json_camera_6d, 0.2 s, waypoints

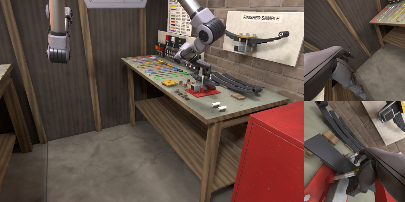R 327 -131 1279, 13 97 18, 96 -17 22, 29, tips 17 17 108, 24 78 110, 5 45 63, -12 43 55, -28 41 51. L -553 -357 1302, 1 91 41, 25 40 -88, 70, tips 15 12 123, 26 -104 125, 5 -44 75, -11 -40 66, -27 -37 60. Base. Camera 1353, -1 -91 -41
{"right": {"position": [0.327, -0.131, 1.279], "rotation": [-0.248, -0.146, 0.958, 0.959, -0.174, 0.222], "gripper": 0.029, "thumb": [0.017, 0.017, 0.108], "index": [0.024, 0.078, 0.110], "middle": [0.005, 0.045, 0.063], "ring": [-0.012, 0.043, 0.055], "little": [-0.028, 0.041, 0.051]}, "left": {"position": [-0.553, -0.357, 1.302], "rotation": [0.969, -0.108, 0.221, 0.246, 0.400, -0.883], "gripper": 0.070, "thumb": [0.015, 0.012, 0.123], "index": [0.026, -0.104, 0.125], "middle": [0.005, -0.044, 0.075], "ring": [-0.011, -0.040, 0.066], "little": [-0.027, -0.037, 0.060]}, "base": [0.000, 0.000, 0.000]}

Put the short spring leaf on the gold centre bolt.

{"right": {"position": [0.317, -0.160, 1.271], "rotation": [-0.289, -0.146, 0.946, 0.949, -0.177, 0.262], "gripper": 0.029, "thumb": [0.017, 0.017, 0.108], "index": [0.023, 0.078, 0.111], "middle": [0.005, 0.044, 0.065], "ring": [-0.012, 0.042, 0.057], "little": [-0.028, 0.040, 0.053]}, "left": {"position": [-0.543, -0.349, 1.305], "rotation": [0.963, -0.156, 0.219, 0.264, 0.397, -0.879], "gripper": 0.067, "thumb": [0.015, 0.009, 0.124], "index": [0.026, -0.100, 0.126], "middle": [0.005, -0.044, 0.075], "ring": [-0.011, -0.040, 0.067], "little": [-0.027, -0.037, 0.059]}, "base": [0.000, 0.000, 0.000]}
